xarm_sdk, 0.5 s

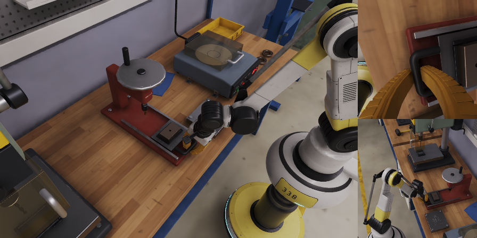R 280 -423 892, 0 -25 -97, 0 -97 25, 13. Camera 777 -136 1720, -54 -38 -75, -61 79 4
arm.set_servo_cartesian([280.3, -422.9, 892.2, 165.6, -0.2, -0.1])
arm.set_gripper_position(100)

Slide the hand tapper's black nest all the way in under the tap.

arm.set_servo_cartesian([280.3, -504.7, 892.1, 165.7, -0.2, -0.5])
arm.set_gripper_position(0)
